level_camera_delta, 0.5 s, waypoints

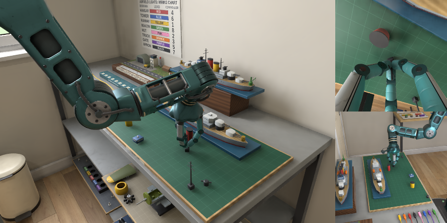R 37 444 648, 0 100 -1, 52 -1 -85, 0, tips 0 -8 152, 8 4 152, -7 4 152. Base. Camera 491, -2 46 89, 100 5 0

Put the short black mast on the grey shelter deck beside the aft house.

R504435537500516500499t500503498i494496496m506496496 B500500500
